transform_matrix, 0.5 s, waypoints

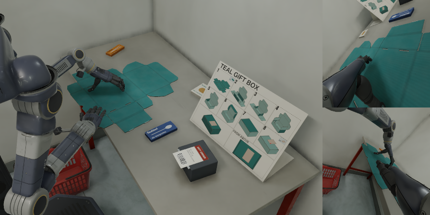R 291 8 822, 19 24 -95, 59 75 31, 28, tips 55 104 74, 26 141 101, 4 153 102, -18 145 97, -40 123 85. L 485 209 814, 1 -2 -100, -80 60 -2, 96, tips 15 36 106, 21 -130 107, 4 -131 108, -13 -131 104, -31 -125 83. Base. Camera -60 -914 1774, 47 59 -66, 78 -62 0
right matrix: -0.787 0.587 0.190 0.291 0.617 0.749 0.242 0.008 0.000 0.308 -0.951 0.822; gripper: 0.028; thumb: 0.055 0.104 0.074; index: 0.026 0.141 0.101; middle: 0.004 0.153 0.102; ring: -0.018 0.145 0.097; little: -0.040 0.123 0.085
left matrix: -0.603 -0.798 0.010 0.485 -0.798 0.603 -0.016 0.209 0.007 -0.018 -1.000 0.814; gripper: 0.096; thumb: 0.015 0.036 0.106; index: 0.021 -0.130 0.107; middle: 0.004 -0.131 0.108; ring: -0.013 -0.131 0.104; little: -0.031 -0.125 0.083
base: 0.000 0.000 0.000

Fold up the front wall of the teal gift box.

right matrix: -0.701 0.671 0.243 0.251 0.713 0.658 0.242 0.063 0.002 0.343 -0.940 0.800; gripper: 0.029; index: 0.027 0.143 0.097; middle: 0.005 0.153 0.102; ring: -0.017 0.145 0.098; little: -0.039 0.123 0.086
left matrix: -0.831 -0.556 0.005 0.482 -0.556 0.831 -0.027 0.208 0.010 -0.025 -1.000 0.814; thumb: 0.014 0.037 0.106; middle: 0.004 -0.132 0.108; ring: -0.012 -0.132 0.104
